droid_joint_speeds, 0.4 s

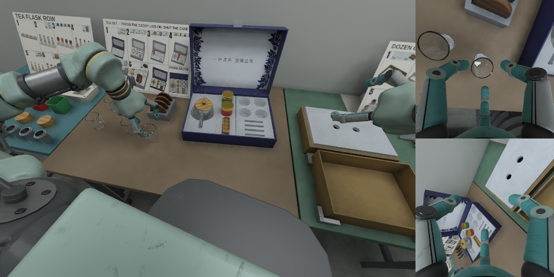R joints 122 56 -110 137 -147 80 61, 514 -208 248, 77 13 -63, -62 -8 -78, 95, tips 0 -56 147, 49 28 147, -48 28 147. L joints 58 81 -53 128 -128 105 -21, 380 380 88, 17 -7 -98, 83 -53 19, 66, tips 0 41 147, 35 -20 147, -36 -20 147. Torso joints 291. Base. Head 22 52. Camera 94 28 518, 56 23 -79, 37 -93 0

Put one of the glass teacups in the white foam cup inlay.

[0.00, 0.00, 0.00, 0.00, 0.00, 0.00, 0.00, 0.33, 0.000, 0.000, 0.000, 0.000, 0.000, 0.000, 0.000, 0.000, 0.000, -0.16, 0.00, -0.06, -0.01, -0.05, -0.21, 0.09, 0.53, 0.000, 0.000, 0.000, 0.000, 0.000, 0.000, 0.000, 0.000, 0.000, 0.000, 0.000, 0.000, 0.000, 0.00, 0.00]
